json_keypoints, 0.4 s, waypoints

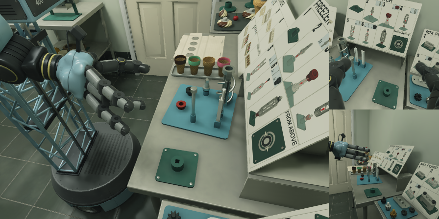R 522 -304 297, 95 10 -30, 13 -99 10, 131, tips 0 -79 176, 30 125 157, 0 76 178, -30 125 157. Camera 655 -671 588, -15 69 -71, 99 13 -8
{"arm": {"points": [408.2, -315.5, 333.4, 511.7, -229.0, 289.2, 532.1, -378.3, 304.5], "thumb": [0.0, -79.1, 176.2], "index": [30.3, 124.7, 156.6], "middle": [0.0, 75.7, 178.2], "ring": [-30.3, 124.7, 156.6]}}

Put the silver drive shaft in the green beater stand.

{"arm": {"points": [436.0, -314.6, 351.2, 518.0, -215.8, 307.7, 554.6, -335.0, 288.9], "thumb": [0.0, -68.7, 176.1], "index": [30.3, 123.7, 157.5], "middle": [0.0, 58.7, 178.0], "ring": [-30.3, 123.7, 157.5]}}
